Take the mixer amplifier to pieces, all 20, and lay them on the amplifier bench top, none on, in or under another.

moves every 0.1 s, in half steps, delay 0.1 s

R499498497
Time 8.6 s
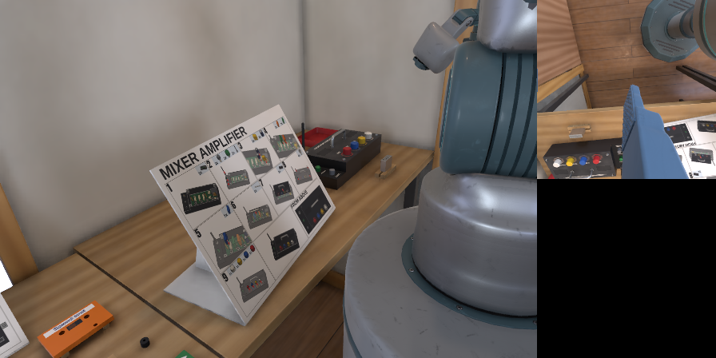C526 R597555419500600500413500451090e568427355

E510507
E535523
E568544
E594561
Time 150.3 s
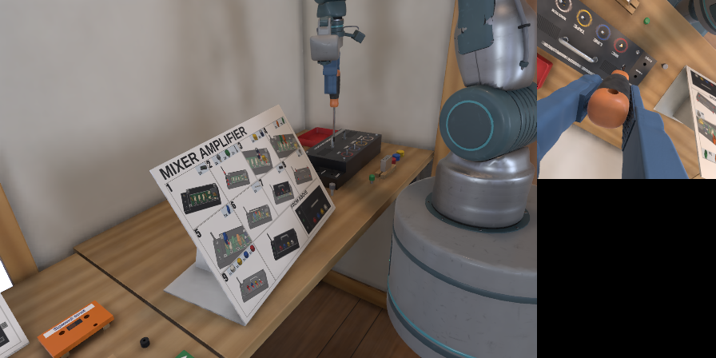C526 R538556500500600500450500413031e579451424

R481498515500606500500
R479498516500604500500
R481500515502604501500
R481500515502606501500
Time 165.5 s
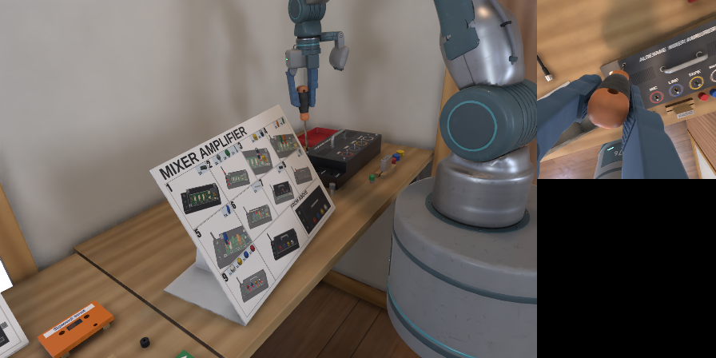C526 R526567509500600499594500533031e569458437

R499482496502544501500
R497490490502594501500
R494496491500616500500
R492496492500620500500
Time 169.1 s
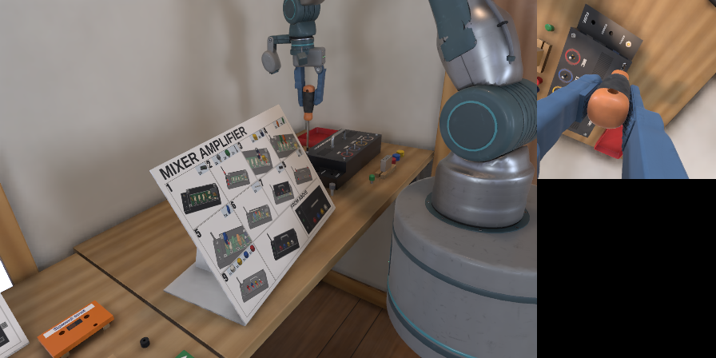C526 R522567513501600501402501519031e566459440

R495500483498378500500
R497500482498378500500
R500502485496378499500
R503502486496378498500
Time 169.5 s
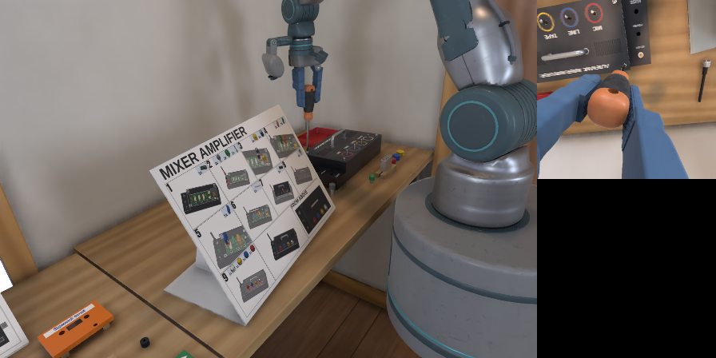C526 R521567510500600501424501435031e567458438

R506502487498378499500
R508502487499378498500
R508502488499380498500
R508502490498380498500
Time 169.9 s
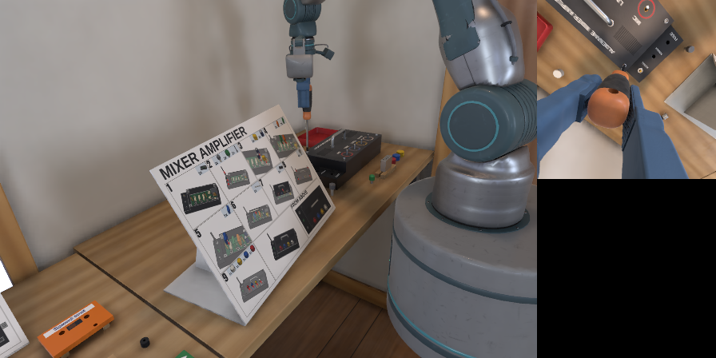C526 R522567508499600501504501400031e568458437

R510502492498378498500
R512500495499378498500
R513500498501378498500
R511500499500378500500
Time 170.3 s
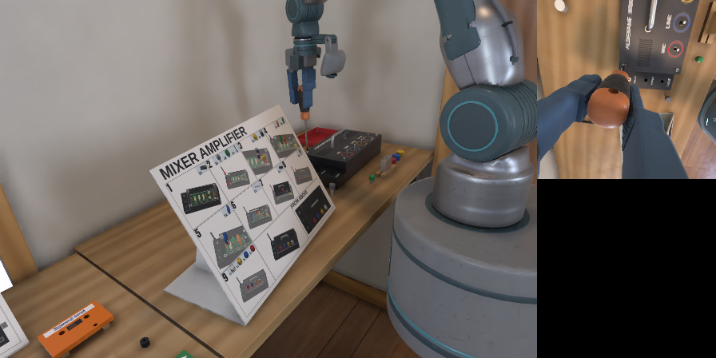C526 R524567508500600500581500441031e569457436

R511500502500378500500
R509500505501380497500
R505498505502388498500
R504490504500428500500
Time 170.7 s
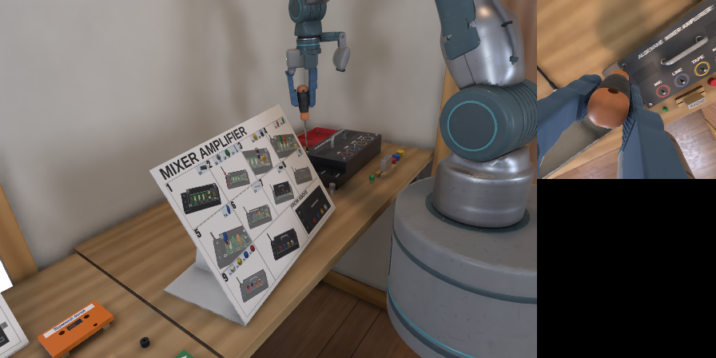C526 R526567509500600500597500524031e569457437

R504482501500480500500
R500482494502546501500
R496490488502596501500
R492496488500616500500
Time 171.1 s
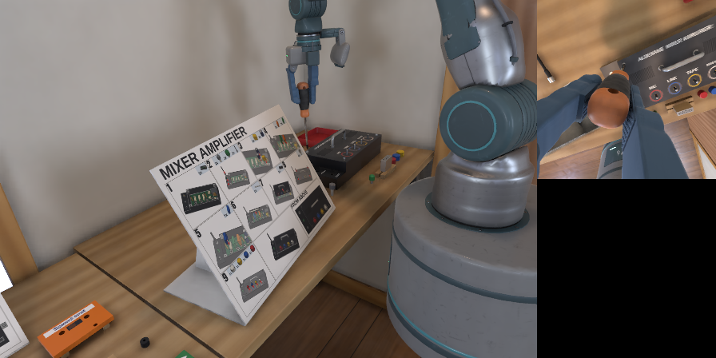C526 R526564509500600500600500499031e570457436

R492498492500618500500
R490498494500620500500
R490496494498620501500
R489496496498620501500
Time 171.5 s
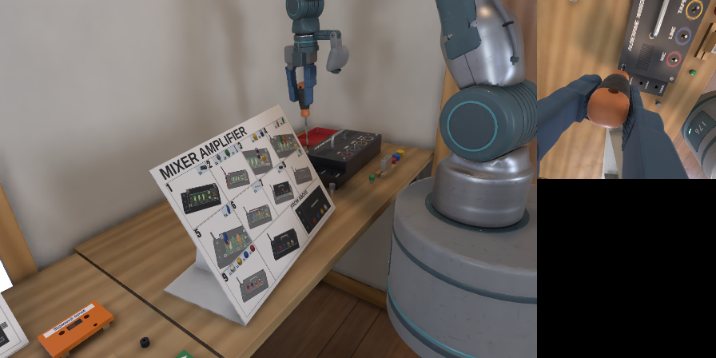C526 R523564508500600500562500422031e569457436

R488496498500620500500
R490498502500620500500
R493498505500620500500
R496498506500620502500
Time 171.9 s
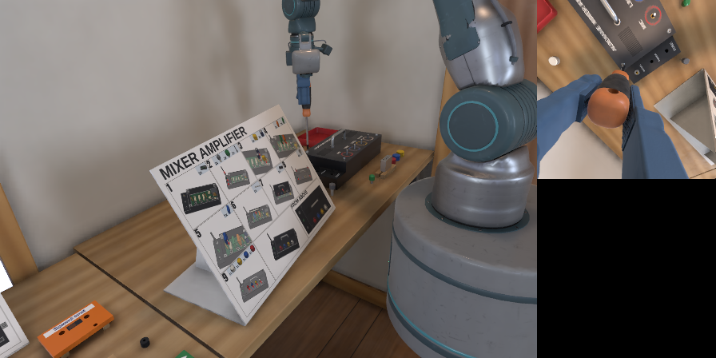C526 R521564508500600499478499402031e567458437

R496498509502620502500
R498496510502620499500
R499496508500620500500
R504496508500620500500
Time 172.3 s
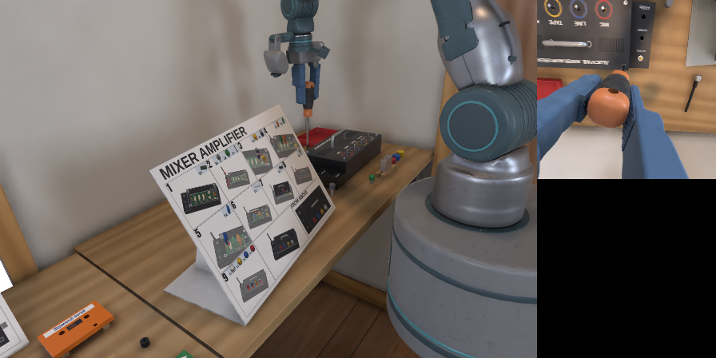C526 R521564511500600500410500457031e567459438

R507496508502620501500
R509496504502620500500
R510496502500620500500
R510496500500620500500
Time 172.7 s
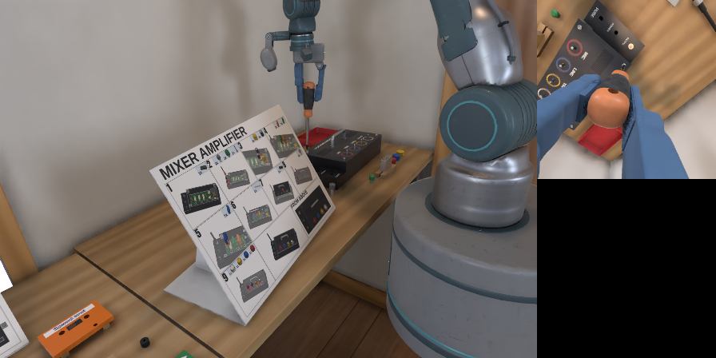C526 R522564512500600500410500543031e567459439

R511498499500612500500
R506496498502570499500
R503496497
hold
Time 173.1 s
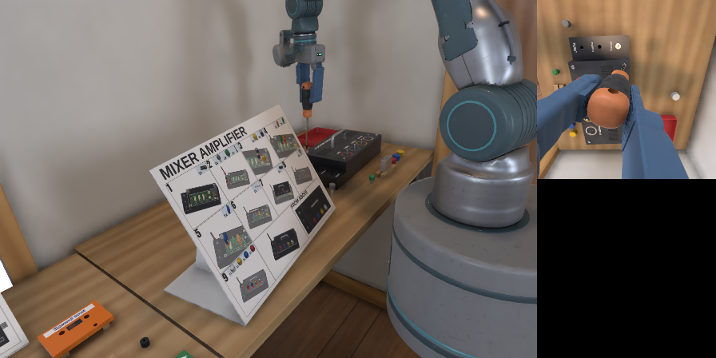C526 R524564513500600500445500583031e568458439

R501498498500500500500
R502498497500510500500
R508500496500552500500
R511504493500586500500
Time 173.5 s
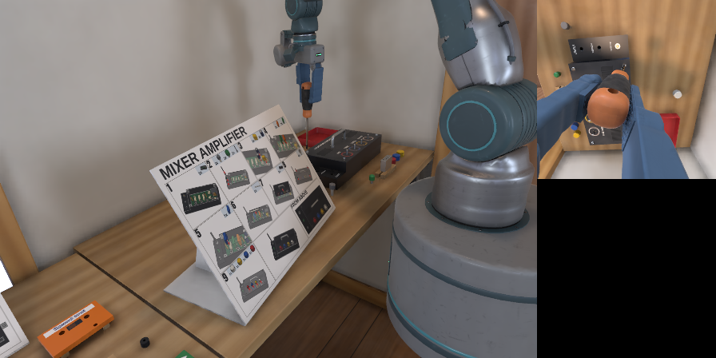C526 R524564513500600500459500591031e568458439

R510510493500566500500
R503514497500516500500
R496508499500454500500
R492504499498404500500
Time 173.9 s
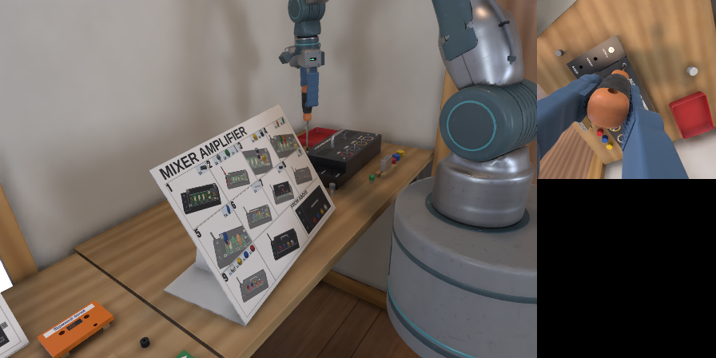C526 R525567513500600501473499596031e568458439

R490502499498382499500
R488502496498378499500
R490502494500378500500
R491500492500378500500
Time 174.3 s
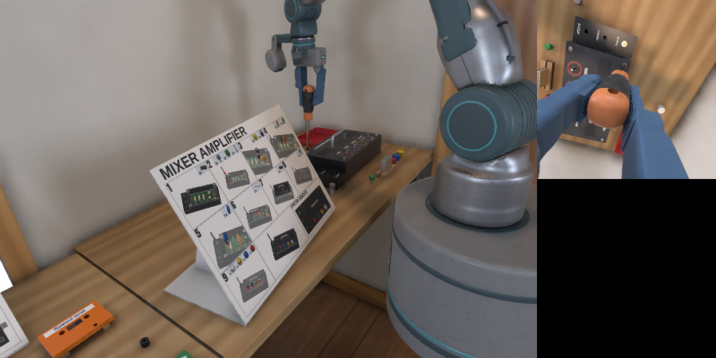C526 R522566513500600501409500540031e567459440

R493500490498378501500
R493500487498378498500
R496500486498378498500
R500502485498376499500
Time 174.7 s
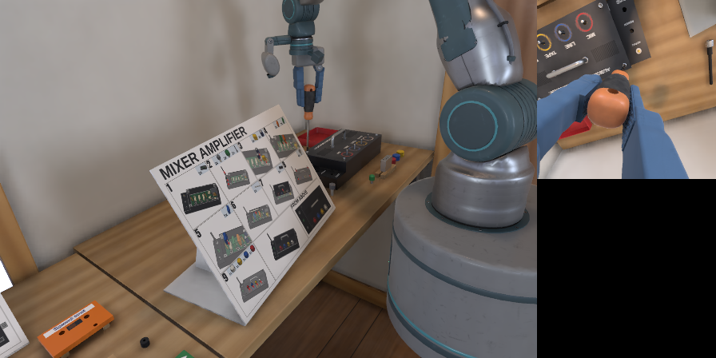C526 R521566511500600501411500454031e566459439

R503502486498376499500
R505502485498378499500
R508502487500378497500
R510502487499378498500
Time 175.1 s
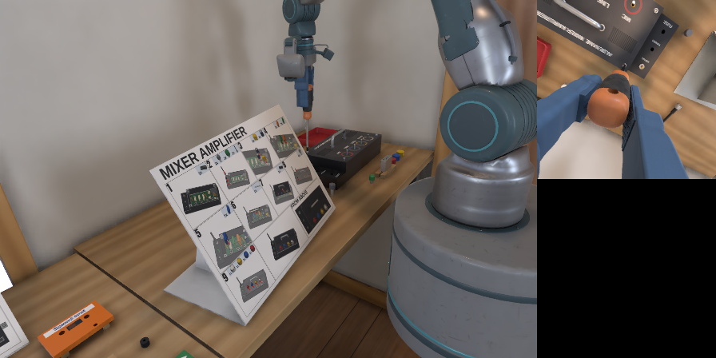C526 R521566509499600501481500402031e567458437

R512502490500378498500
R512502492500378496500
R512502495501378496500
R513502498499378497500
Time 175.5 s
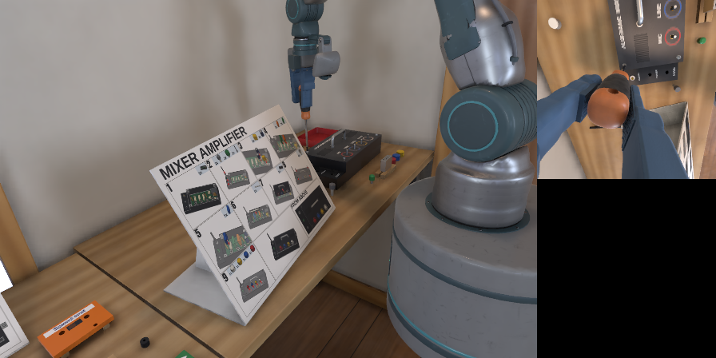C526 R523566508499600500565501424031e568457436

R513502500500378497500
R511502502500378497500
R511502504502376499500
R509500504502386500500
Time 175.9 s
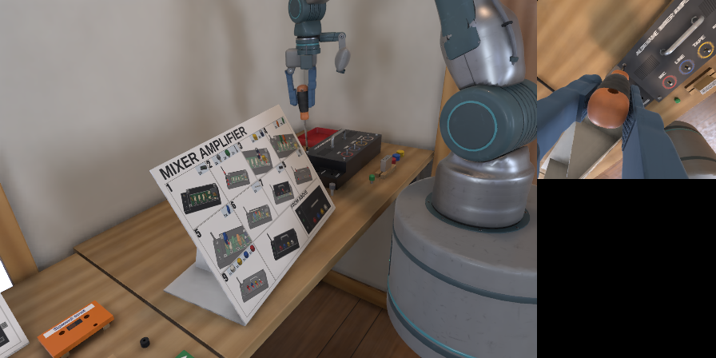C526 R526566509499600500600501504031e569457437

R506492502502428498500
R500482498500480498500
R498482495501544498500
R496490492500594500500
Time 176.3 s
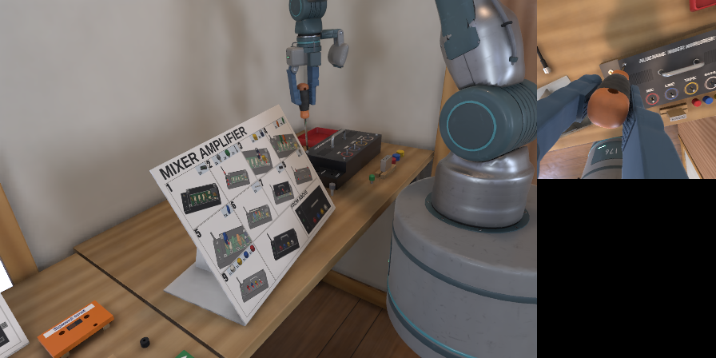C526 R526564509500600500598500520031e569457436

R494496491500616500500
R492496490500620500500
R490496492500620500500
R490496494500618500500
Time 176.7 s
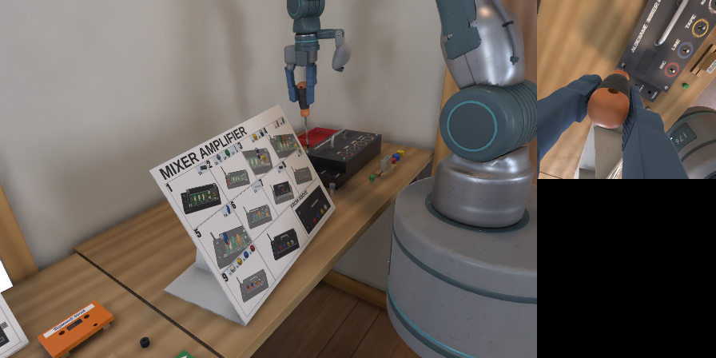C526 R524564508500600500578500437031e569457435

R490498498500618500500
R490498500500620500500
R492498503499620502500
R495498505501620502500
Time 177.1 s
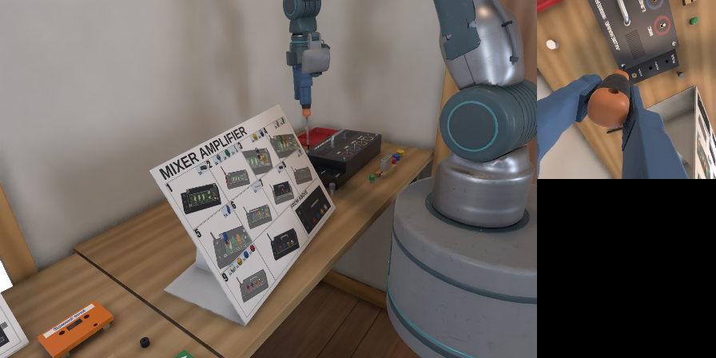C526 R522564508500600499501499400031e568457436

R496496508502620500500
R497496507500620500500
R497496508500620500500
R502496509501620502500
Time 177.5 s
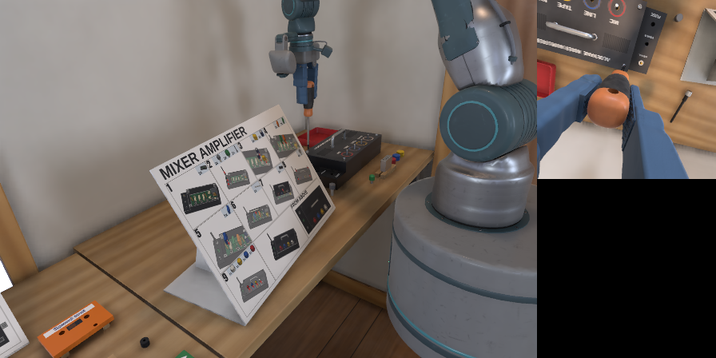C526 R521564510500600500422500437031e567458438

R504496508502620501500
R506496505500620500500
R507496504500620500500
R508498504500620500500
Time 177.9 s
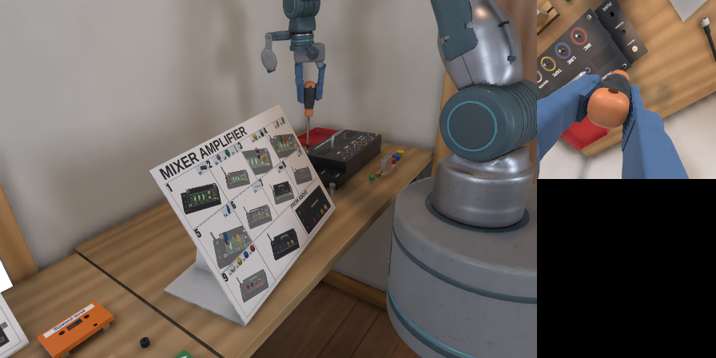C526 R522564512500600500402500522031e567459439

R511496502502620500500
R511496499502612499500
R508496497500570500500
R503498497500526500500
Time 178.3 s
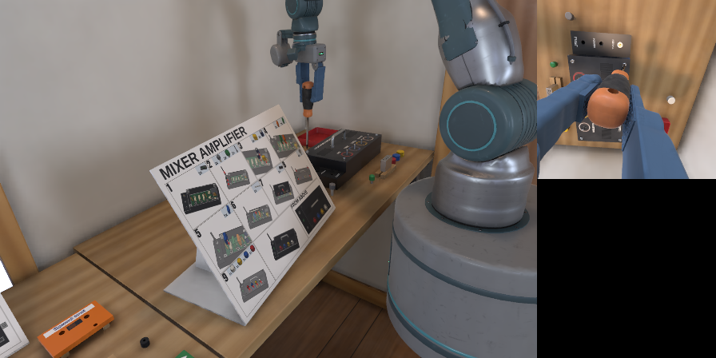C526 R524564513500600500443500582031e568458439

hold
hold
R505500496500550500500
R511504495500592500500
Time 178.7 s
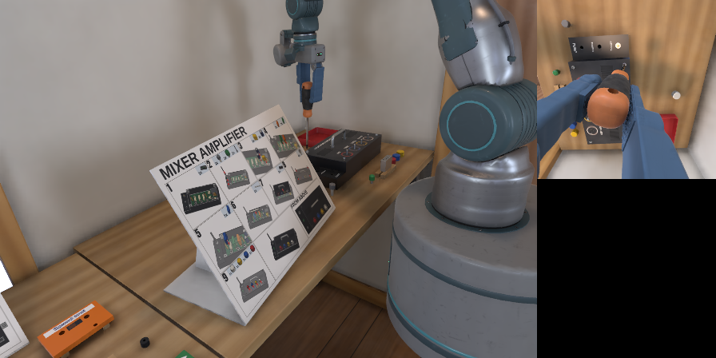C526 R524564513500600500457500590031e568458439

R511510496500570500500
R505514497500516500500
R496508499500454500500
R492502501500406498500
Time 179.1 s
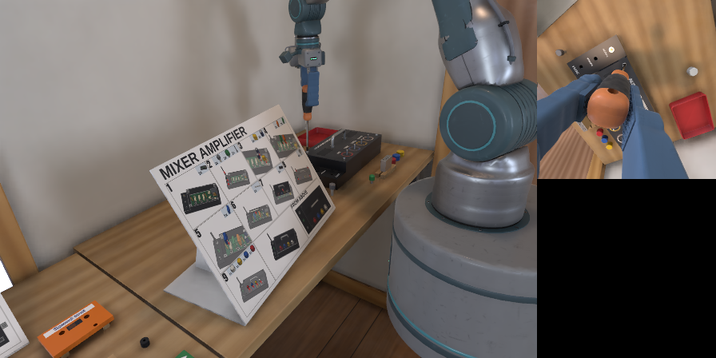C526 R525566513499600500472500596031e568459439

R487502501501382498500
R488502501500378500500
R490502497500378500500
R491502494500378500500
